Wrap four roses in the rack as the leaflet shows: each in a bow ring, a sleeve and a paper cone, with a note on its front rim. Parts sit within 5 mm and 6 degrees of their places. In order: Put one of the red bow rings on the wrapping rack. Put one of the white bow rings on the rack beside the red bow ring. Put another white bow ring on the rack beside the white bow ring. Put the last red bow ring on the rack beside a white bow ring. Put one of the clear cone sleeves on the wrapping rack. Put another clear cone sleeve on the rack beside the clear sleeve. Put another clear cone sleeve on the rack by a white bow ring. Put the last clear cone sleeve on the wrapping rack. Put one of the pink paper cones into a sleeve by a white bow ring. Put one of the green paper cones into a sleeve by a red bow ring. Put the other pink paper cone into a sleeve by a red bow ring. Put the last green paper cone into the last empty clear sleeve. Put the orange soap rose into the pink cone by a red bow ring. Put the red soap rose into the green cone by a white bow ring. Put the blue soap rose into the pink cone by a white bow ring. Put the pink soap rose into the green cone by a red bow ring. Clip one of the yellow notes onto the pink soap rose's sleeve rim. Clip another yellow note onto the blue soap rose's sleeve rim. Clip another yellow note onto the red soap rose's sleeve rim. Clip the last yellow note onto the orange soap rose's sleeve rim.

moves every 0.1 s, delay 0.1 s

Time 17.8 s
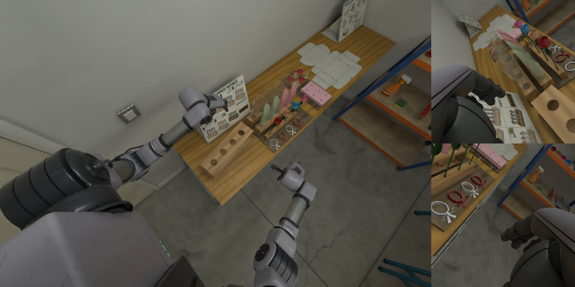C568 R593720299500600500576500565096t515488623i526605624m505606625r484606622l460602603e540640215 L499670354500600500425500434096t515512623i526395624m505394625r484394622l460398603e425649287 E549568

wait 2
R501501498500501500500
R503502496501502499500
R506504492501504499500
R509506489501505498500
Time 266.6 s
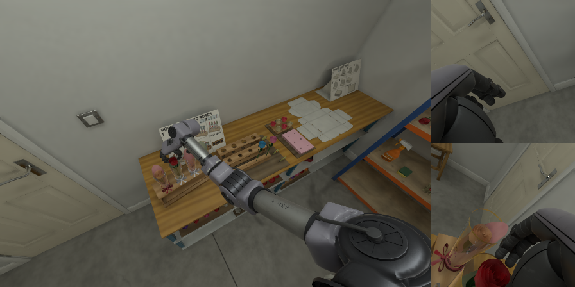C553 R446677362498600502402498483038t514520624i523574625m505573626r489541561l473539555e517628303 L381674217500600500574500433096t515512623i526395624m505394625r484394622l460398603e457652151 E452552

R499505500
R500505500
R500505500
R501505500t499505499
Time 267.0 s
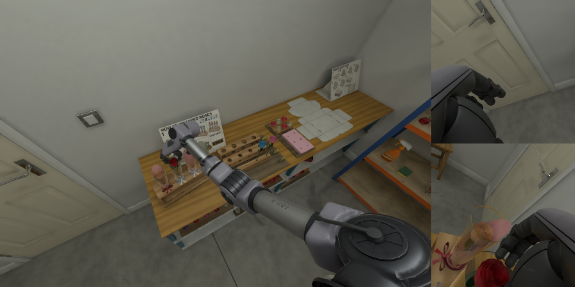C553 R446680362498600502402498483038t516520624i523574625m505573626r489541561l473539555e517628303 L381674217500600500574500433096t515512623i526395624m505394625r484394622l460398603e457652151 E452552

R500504500
R500503501
hold
hold
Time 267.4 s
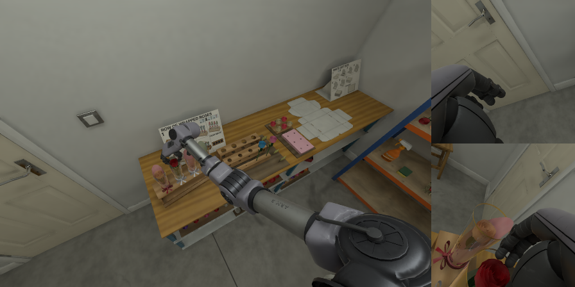C553 R446681362498600502402498483038t515520624i523574625m505573626r489541561l473539555e517628303 L381674217500600500574500433096t515512623i526395624m505394625r484394622l460398603e457652151 E452552

hold
hold
hold
hold
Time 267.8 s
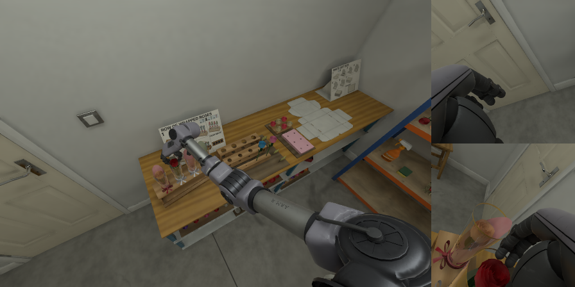C553 R446681362498600502402498483038t515520624i523574625m505573626r489541561l473539555e517628303 L381674217500600500574500433096t515512623i526395624m505394625r484394622l460398603e457652151 E452552

hold
hold
hold
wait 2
Rt501503500
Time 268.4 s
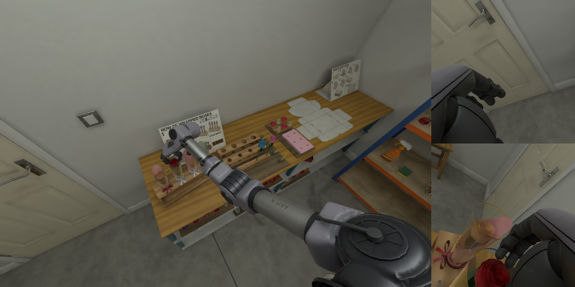C553 R446681362498600502402498483038t515520624i523574625m505573626r489541561l473539555e517628303 L381674217500600500574500433096t515512623i526395624m505394625r484394622l460398603e457652151 E452552

Rt500501500i500499500m500499500
Rt500499500i500501500m500501500
hold
Rt500499500i500501500m500502500
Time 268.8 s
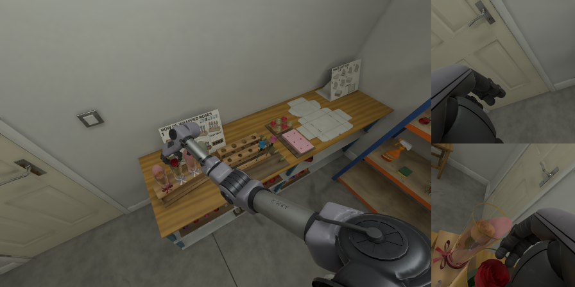C553 R446681362498600502402498483040t515519624i523575625m505574626r489541561l473539555e517628303 L381674217500600500574500433096t515512623i526395624m505394625r484394622l460398603e457652151 E452552

Ri500501500
Rt500497500i500503500m500503500
Rm500504500r500500501l500500501
Rm500503500r500499503l500499503
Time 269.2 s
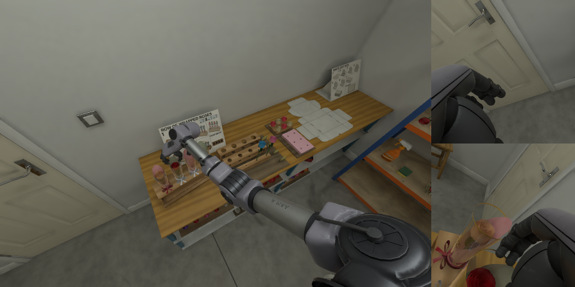C553 R446681362498600502402498483044t515518624i523577625m505576626r489541561l473539555e517628303 L381674217500600500574500433096t515512623i526395624m505394625r484394622l460398603e457652151 E452552

Ri500501500
hold
Rt500498500
hold
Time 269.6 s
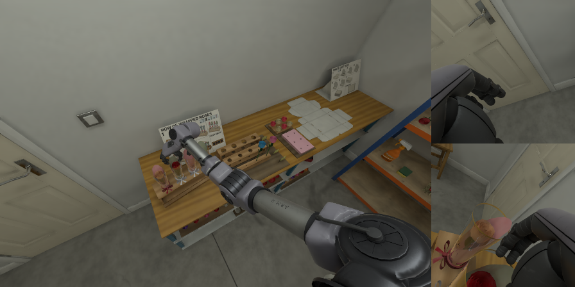C553 R446681362498600502402498483046t515517624i523577625m505578626r489540564l473538558e517628303 L381674217500600500574500433096t515512623i526395624m505394625r484394622l460398603e457652151 E452552

R500499499
R500498499t501498500
R500498500
Rt501500500r500500501l500500501
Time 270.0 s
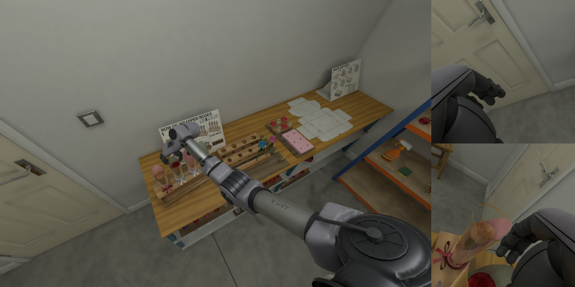C553 R446681362498600502402498483048t515515624i523578625m505578626r489540564l473538558e517628303 L381674217500600500574500433096t515512623i526395624m505394625r484394622l460398603e457652151 E452552

Rt500501500r500500502
Rl500500501
Rm500499500l500500501
hold
R500499500t500498500i500502500m500501500
R500496500t500495500i500505500m500505500
R500491500t500493500i501506500m500507500
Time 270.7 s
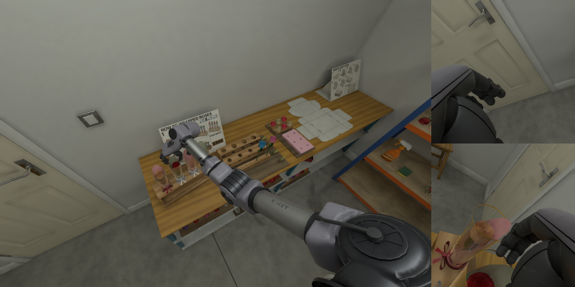C553 R446680362498600502402498483049t515515624i523579625m505578626r489540566l473538559e517628303 L381674217500600500574500433096t515512623i526395624m505394625r484394622l460398603e457652151 E452552

R501486500
R503483501
R511484504
R521488507499501499500
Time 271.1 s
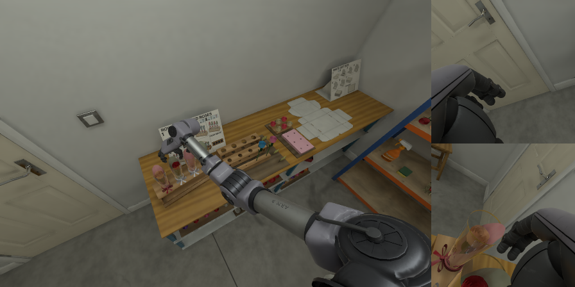C553 R447675362498600502402498483060t515509624i524584625m505584626r489540566l473538559e518628303 L381674217500600500574500433096t515512623i526395624m505394625r484394622l460398603e457652151 E452552

R533493510499502499500
R540497512499502500500
R544500514499502500500
R546501515499502500500
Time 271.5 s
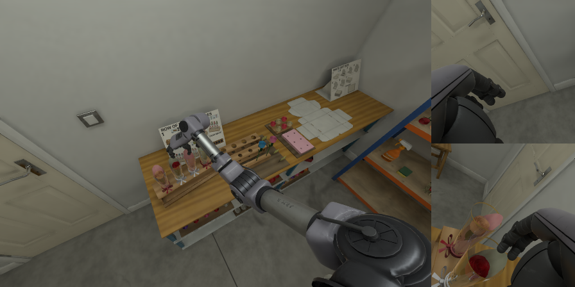C553 R462671367498600501401499485060t515509624i524584625m505585626r489540566l473538559e532633307 L381674217500600500574500433096t515512623i526395624m505394625r484394622l460398603e457652151 E452552

R546501515499502500500
R545500514499502500500
R547500515499503500500
R547499515
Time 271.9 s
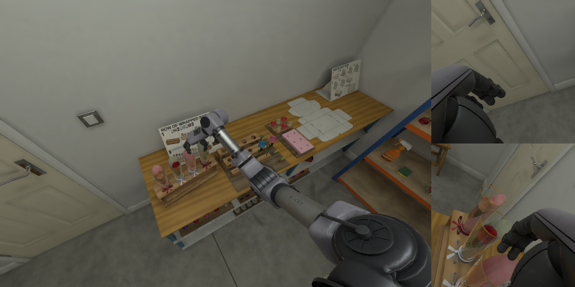C553 R479671372498600501401499488061t515509624i524584625m505585626r489540566l473538559e545635310 L381674217500600500574500433096t515512623i526395624m505394625r484394622l460398603e457652151 E452552

R547499515500502500500
R546500515500502501500
R545502513499502501500
R544504511499502500500
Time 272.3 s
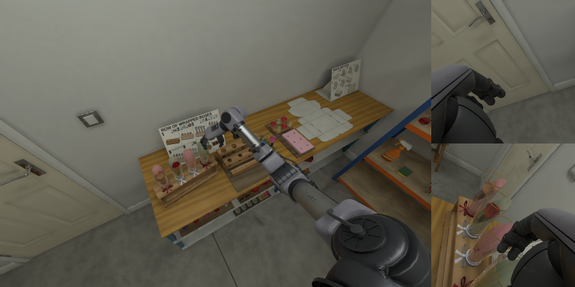C552 R502671379498600500400498492061t515509624i524584625m505585626r489540566l473538559e568631315 L381674217500600500574500433096t515512623i526395624m505394625r484394622l460398603e457652151 E452552

R543507509499502500500
R539510506
R538513505500501500500
R537514504
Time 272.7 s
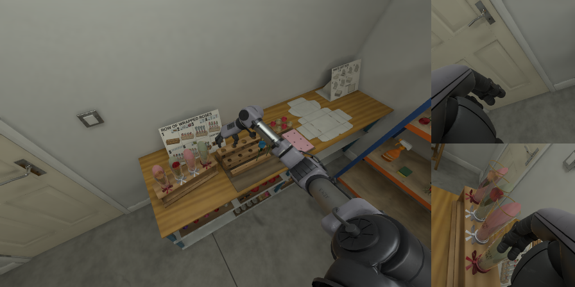C553 R517674382498600500400498494061t515509624i524584625m505585626r489540566l473538559e580627316 L381674217500600500574500433096t515512623i526395624m505394625r484394622l460398603e457652151 E452552

R536513504500501500500
R535512504
R531511504500501500500
R525510503
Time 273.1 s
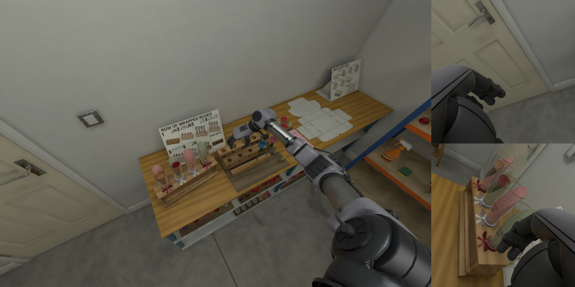C553 R535680384498600500400498495061t515509624i524584625m505585626r489540566l473538559e592622315 L381674217500600500574500433096t515512623i526395624m505394625r484394622l460398603e457652151 E452552

R517507502
R512504501
R505502501
hold
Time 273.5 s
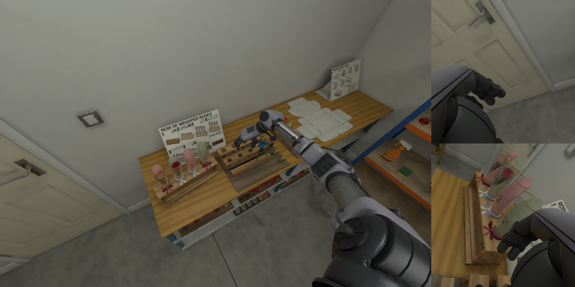C553 R541682385497600500400497496061t515509624i524584625m505585626r489540566l473538559e594620315 L381674217500600500574500433096t515512623i526395624m505394625r484394622l460398603e457652151 E452552

R500500500499501500500
hold
hold
B500499500
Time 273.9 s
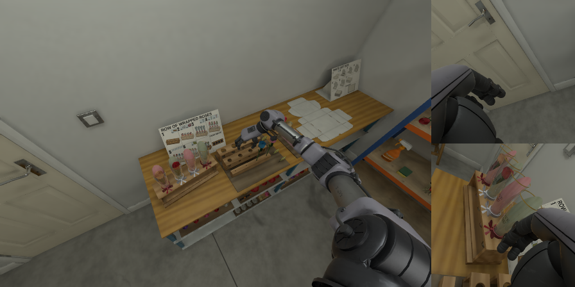C553 R542683385498600499400497497061t515509624i524584625m505585626r489540566l473538559e594620315 L381674217500600500574500433096t515512623i526395624m505394625r484394622l460398603e457652151 E452552

B497491500
B493478500
B488463500
B484453501
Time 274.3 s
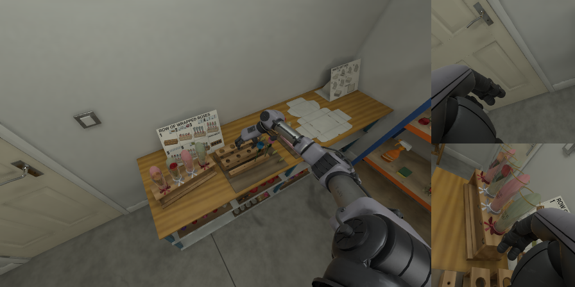C552 R543684389498600499400498497061t515509624i524584625m505585626r489540566l473538559e596621319 L383674221500600500574500433096t515512623i526395624m505394625r484394622l460398603e459653155 E452552

B483448501
B484451501
B487459500
B492473500
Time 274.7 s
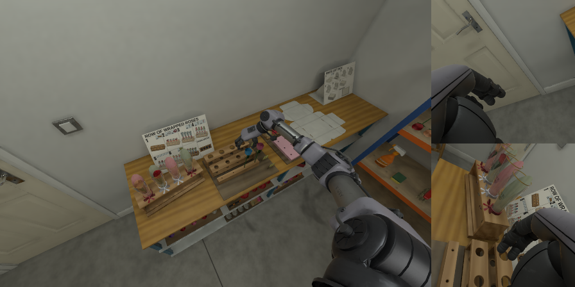C552 R548682381498600499400498497061t515509624i524584625m505585626r489540566l473538559e598620309 L387674214500600500574500432096t515512623i526395624m505394625r484394622l460398603e460652146 E452552

B497489500
hold
hold
hold
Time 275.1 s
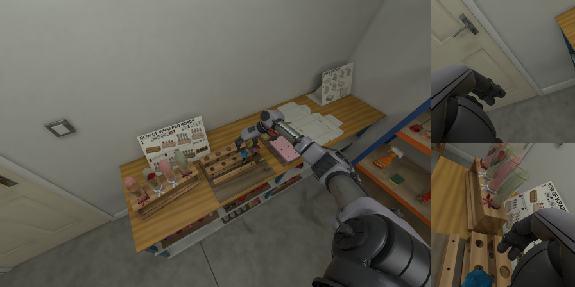C552 R541682385497600499400497499061t515509624i524584625m505585626r489540566l473538559e592619315 L377673220500600500573500431096t515512623i526395624m505394625r484394622l460398603e452651153 E452552

hold
hold
hold
R501503500
R501507499
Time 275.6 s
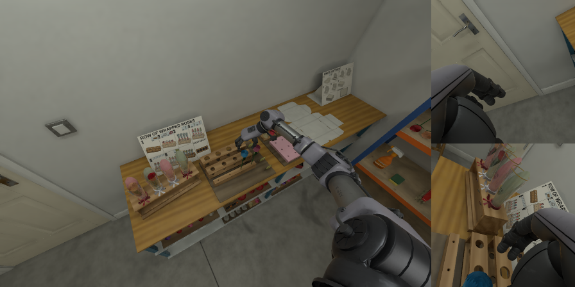C552 R541682386498600499400498499061t515509624i524584625m505585626r489540566l473538559e592619315 L377673221500600500573500431096t515512623i526395624m505394625r484394622l460398603e452651153 E452552

R501511499
R501512499
R501512499
R501511500501500499500
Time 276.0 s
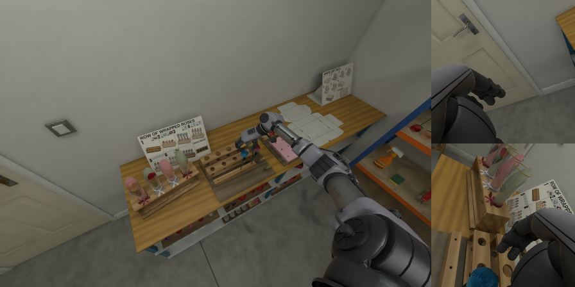C552 R542686385497600499400497499061t515509624i524584625m505585626r489540566l473538559e591621314 L377673221500600500573500431096t515512623i526395624m505394625r484394622l460398603e452651153 E452552

R500512500
R500511500
R500510500
R500508500
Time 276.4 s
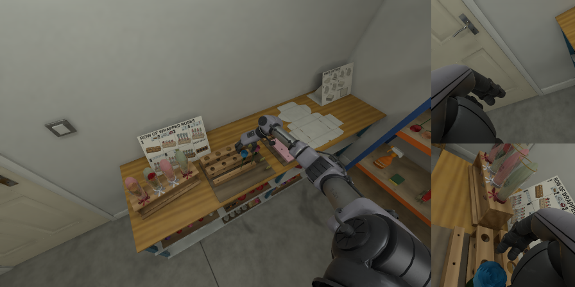C552 R542691385498600499400498499061t515509624i524584625m505585626r489540566l473538559e588623314 L377673221500600500573500431096t515512623i526395624m505394625r484394622l460398603e452651153 E452552

hold
hold
hold
R499501501t500505500i500497500m500496500
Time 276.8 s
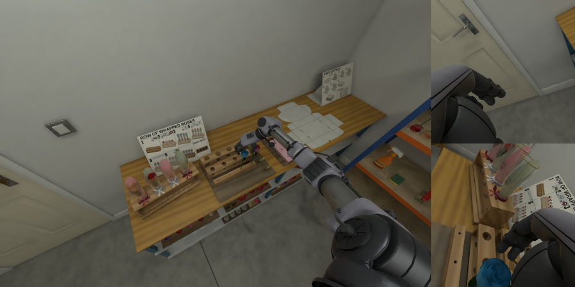C552 R542693385498600500400498499061t515509624i524584625m505585626r489540566l473538559e587624314 L377673221500600500573500431096t515512623i526395624m505394625r484394622l460398603e452651153 E452552

R498501501t500509500i499493500m500493500
Rt500511500i499490500m500490500
Rt500511500i499490500m500489500
Rt500510500i499490500m500489500
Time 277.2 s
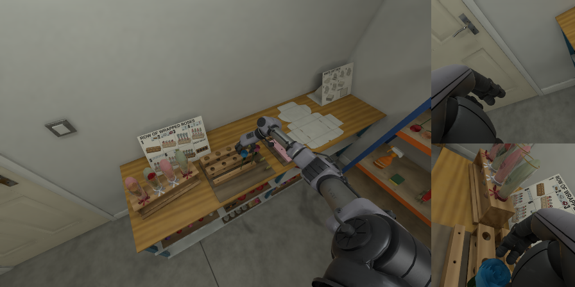C552 R542693385498600500400498499042t515519624i523576625m505576626r489540566l473538559e586624314 L377673221500600500573500431096t515512623i526395624m505394625r484394622l460398603e452651153 E452552

Rt500497500i500499500m500494500
Rt500502499i500498499m500499499
Rt501507498r500500497l500500498
Rt500507499
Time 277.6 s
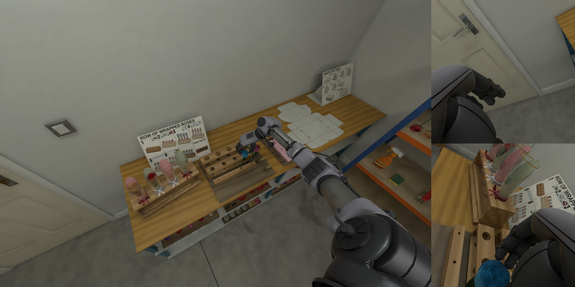C552 R542693385498600500400498499039t515518624i523573625m505571626r489540566l473538559e586624314 L377673221500600500573500431096t515512623i526395624m505394625r484394622l460398603e452651153 E452552

Rt500506499i500496499m500498499r500500497l500500497
Ri500495500m500497499r500501497
Rl500500498
Rr500501498l500501498
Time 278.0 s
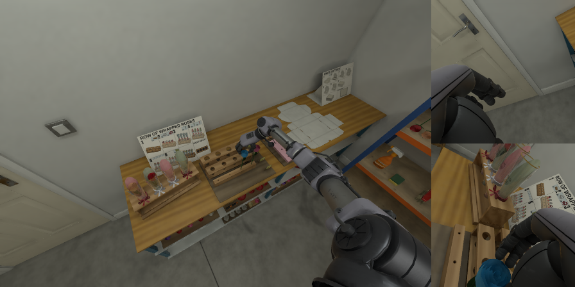C552 R542693385498600500400498499038t515520624i523573625m505572625r489541561l473538556e586624314 L377673221500600500573500431096t515512623i526395624m505394625r484394622l460398603e452651153 E452552

hold
hold
Rt501506499r500500499l500500499
hold
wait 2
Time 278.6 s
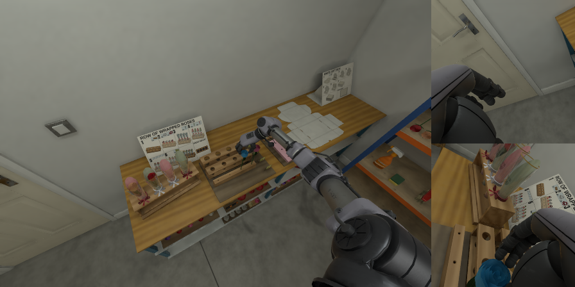C552 R541693385498600500400498499038t515519624i523573626m505572625r488541559l473539554e586624314 L377673221500600500573500431096t515512623i526395624m505394625r484394622l460398603e452651153 E452552

R500497500
R500493500
R500488501
R501486501
R500483500
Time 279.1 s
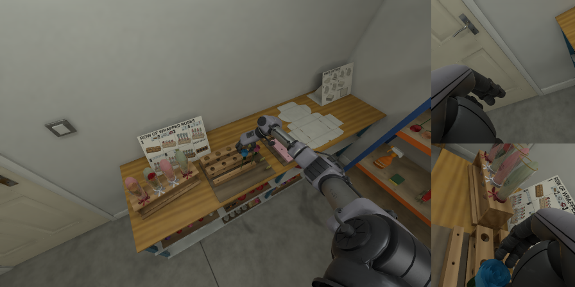C552 R541690386498600500400498499038t515519624i523573626m505572625r488541559l473539554e588623314 L377673221500600500573500431096t515512623i526395624m505394625r484394622l460398603e452651153 E452552

R500479500
R500476500
R500472500
R498469502
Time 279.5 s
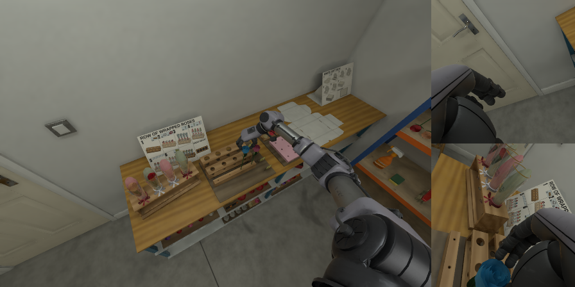C552 R541682386498600500400498499038t515519624i523573626m505572625r488541559l473539554e593619314 L377673221500600500573500431096t515512623i526395624m505394625r484394622l460398603e452651153 E452552

R496467503
R493467505
R489467507
R484466510500499500500
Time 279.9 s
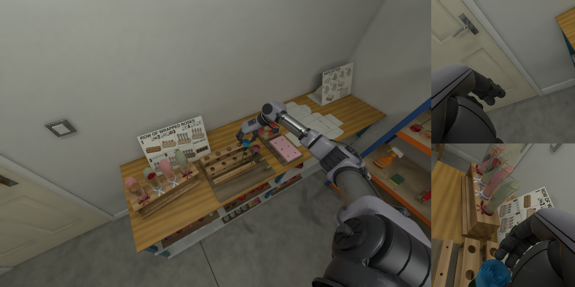C552 R540668387498600500400498499038t515519624i523573626m505572625r488541559l473539554e597612317 L377673221500600500573500431096t515512623i526395624m505394625r484394622l460398603e452651153 E452552

R481466512500498500500
R480467513500498500500
R478468512500498500500
R474469508
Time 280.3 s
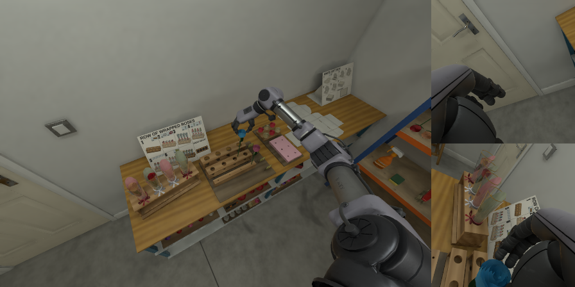C552 R531652393498600500400498496038t515519624i523573626m505572625r488541559l473539554e585612323 L377673221500600500573500431096t515512623i526395624m505394625r484394622l460398603e452651153 E452552

R471471502500499500500
R467473496500498500500
R464475492500498500500
R463478489
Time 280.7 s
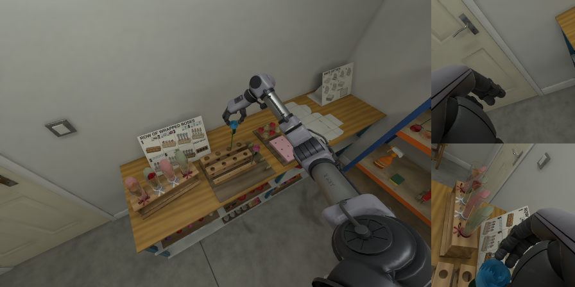C552 R520640393498600500400498494038t515519624i523573626m505572625r488541559l473539554e575612326 L377673221500600500573500431096t515512623i526395624m505394625r484394622l460398603e452651153 E452552

R463479487500499500500
R462479486500498500500
R462479486
R463480487500499500500
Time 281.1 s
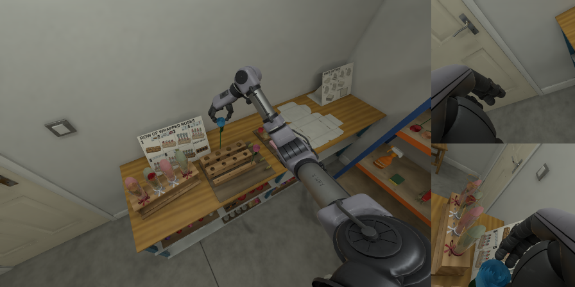C552 R504631388498600500400498492038t515519624i523573626m505572625r488541559l473539554e562614327 L377673221500600500573500431096t515512623i526395624m505394625r484394622l460398603e452651153 E452552

R461479487501499500500
R461479486501498500500
R461480485
R461483484500499500500
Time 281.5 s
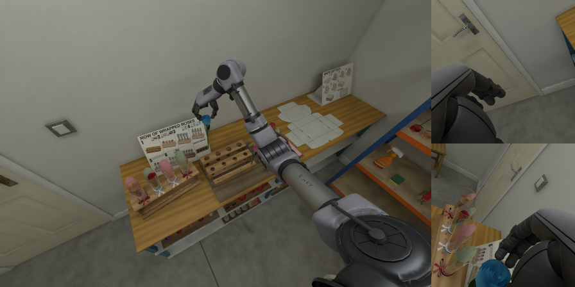C552 R487622383498600501400498490038t515519624i523573626m505572625r488541559l473539554e545614327 L377673221500600500573500431096t515512623i526395624m505394625r484394622l460398603e452651153 E452552

R460485484500499500500
R460490483500499500500
R459493482500498500500
R458497481
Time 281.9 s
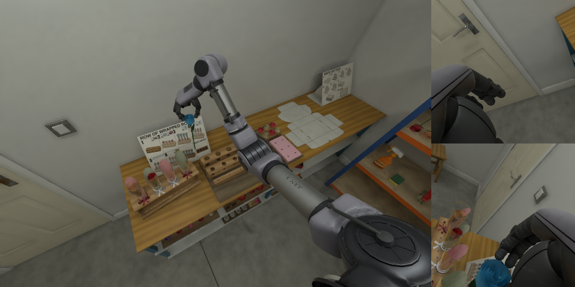C552 R470616377498600501401498489038t515519624i523573626m505572625r488541559l473539554e528611324 L377673221500600500573500431096t515512623i526395624m505394625r484394622l460398603e452651153 E452552

R458498481
R458499480500499500500
R459499480
R462500481501499500500
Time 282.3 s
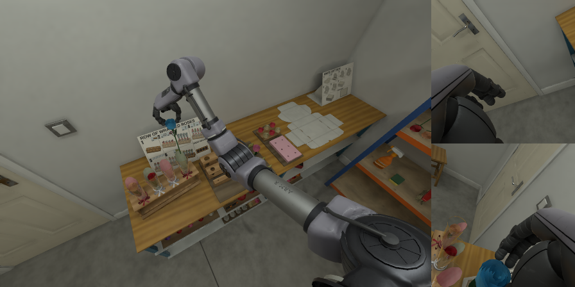C552 R452615369498600500401498487038t515519624i523573626m505572625r488541559l473539554e512609317 L377673221500600500573500431096t515512623i526395624m505394625r484394622l460398603e452651153 E452552

R465503482501499500500
R474511487
R483518491
R492522495
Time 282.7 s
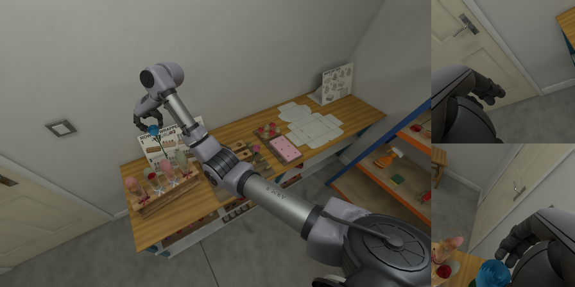C552 R436618362499600501401499486038t515519624i523573626m505572625r488541559l473539554e502607309 L377673221500600500573500431096t515512623i526395624m505394625r484394622l460398603e452651153 E452552

R497519498
R500515500
R500511501
hold
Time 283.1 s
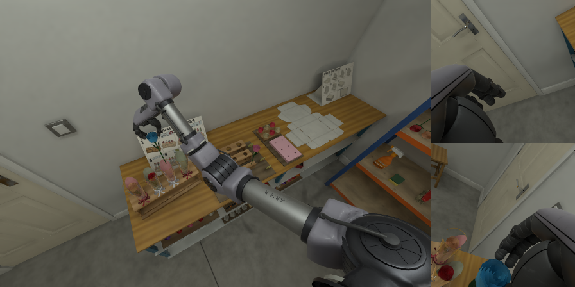C552 R435625361499600501401499486038t515519624i523573626m505572625r488541559l473539554e502610308 L377673221500600500573500431096t515512623i526395624m505394625r484394622l460398603e452651153 E452552

R500501500
R500500500
hold
R500501500
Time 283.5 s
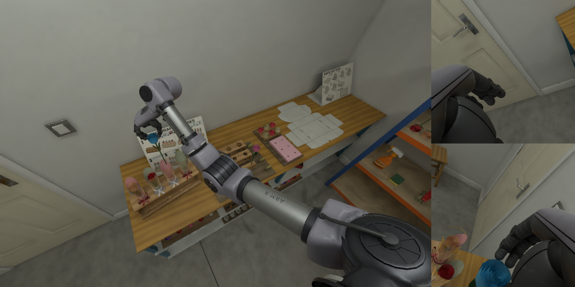C552 R435626361498600501401498486038t515519624i523573626m505572625r488541559l473539554e502610308 L377673221500600500573500431096t515512623i526395624m505394625r484394622l460398603e452651153 E452552

R500503500
R500507500499500500500
R500511500498500500500
R501514501497500500500
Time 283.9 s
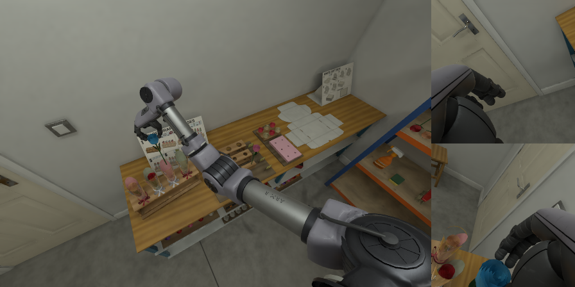C552 R435628361498600501401498486038t515519624i523573626m505572625r488541559l473539554e503611308 L377673221500600500573500431096t515512623i526395624m505394625r484394622l460398603e452651153 E452552

R501519501497500501500
R501523500498500501500
R500526499
R500528500
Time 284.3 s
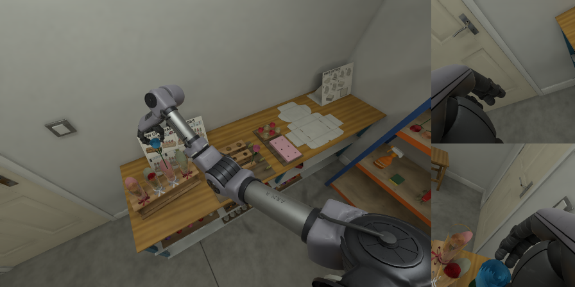C552 R435635361497600497401497486038t515519624i523573626m505572625r488541559l473539554e505613308 L377673221500600500573500431096t515512623i526395624m505394625r484394622l460398603e452651153 E452552

R499529500500500500500
R500530500
R500529500
R500529500
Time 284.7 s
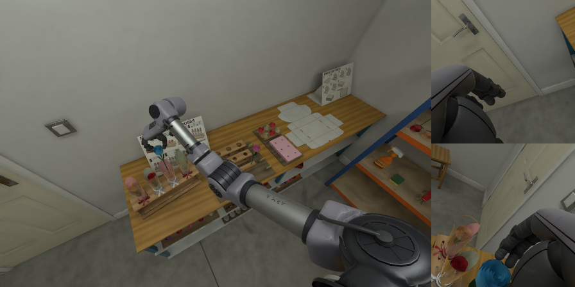C552 R435648361498600496401497486038t515519624i523573626m505572625r488541559l473539554e506617306 L377673221500600500573500431096t515512623i526395624m505394625r484394622l460398603e452651153 E452552

R500529500
R500529500
R500526500
R500523500
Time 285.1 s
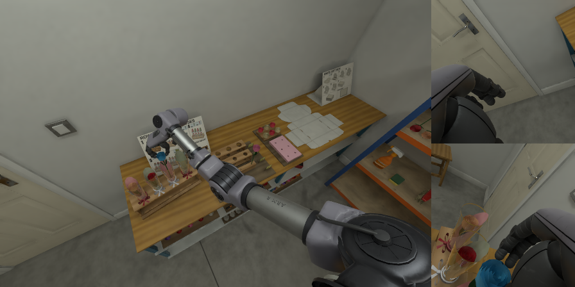C552 R435662361498600496401497486038t515519624i523573626m505572625r488541559l473539554e507620305 L377673221500600500573500431096t515512623i526395624m505394625r484394622l460398603e452651153 E452552

R500520500
R500517500
R500511500
R500508500
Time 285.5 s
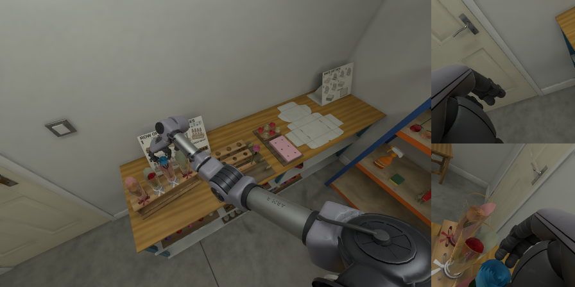C552 R435669361498600496401497486038t515519624i523573626m505572625r488541559l473539554e507620305 L377673221500600500573500431096t515512623i526395624m505394625r484394622l460398603e452651153 E452552

R500504500
R500502500
hold
hold
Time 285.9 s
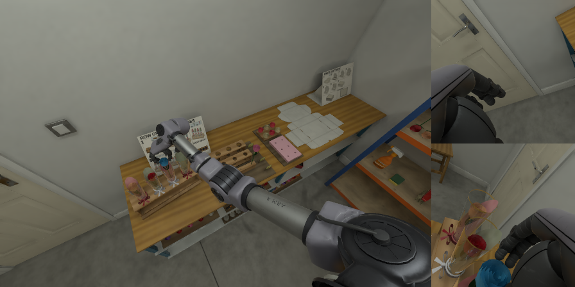C552 R435672361498600497401497486038t515519624i523573626m505572625r488541559l473539554e507620305 L377673221500600500573500431096t515512623i526395624m505394625r484394622l460398603e452651153 E452552

hold
R500501500
R500504500
R500505500
R500505500
